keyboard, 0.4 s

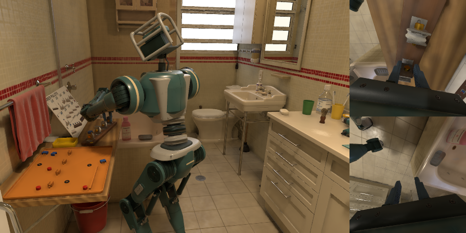R -162 448 1683, 15 98 13, -67 0 74, 36. L -457 536 1602, 2 98 20, -99 0 12, 32. Base. Camera 590, 0 30 95, 100 -2 0

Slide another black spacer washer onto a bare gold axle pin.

L> a2 r21 s6
